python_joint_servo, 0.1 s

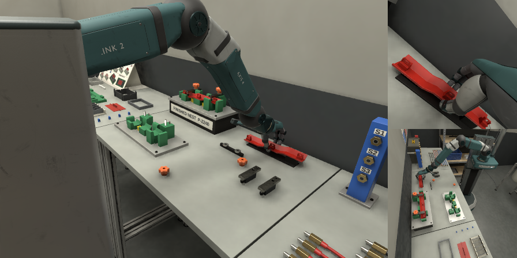R joints 79 69 71 -15 0, 226 -742 24, 6 -30 -95, 19 -93 31, 34, tips 15 23 124, 21 71 125, 4 72 125. Torso joints 736. Base. Camera -334 -100 445, 79 -44 -42, -47 -88 3
arm.servo_j([1.371, 1.205, 1.233, -0.257, 0.000])
arm.gripper.move(0.034)
arm.move_thumb(0.015, 0.023, 0.124)
arm.move_index(0.021, 0.071, 0.125)
arm.move_middle(0.004, 0.072, 0.125)
torso.move(0.736)
base.move(0.000, 0.000, 0.000)

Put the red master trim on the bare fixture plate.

arm.gripper.move(0.019)
arm.move_thumb(0.016, 0.035, 0.122)
arm.move_index(0.021, 0.063, 0.123)
arm.move_middle(0.004, 0.067, 0.124)
